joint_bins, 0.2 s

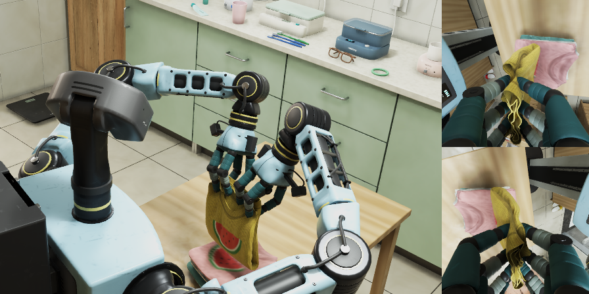R joints 97 18 -71 82 120 -106 -101, 402 3 1025, -36 24 -90, -93 3 38, 2, tips 19 -9 127, 19 10 129, -19 10 129, -19 -7 127. L joints 117 33 -98 89 -42 99 60, 403 82 1025, -37 -22 -90, 93 -3 -38, 0, tips 16 6 131, 19 -10 132, -19 -10 129, -19 7 127. Torso joints 581. Base. Camera -321 -799 1766, 54 68 -49, 80 -59 7

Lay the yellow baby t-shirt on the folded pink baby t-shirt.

123 131 126 135 136 131 134 0 128 128 128 128 128 128 128 128 128 128 128 128 125 131 127 133 134 129 132 0 128 128 128 128 128 128 128 128 128 128 128 128 128 128 128 128
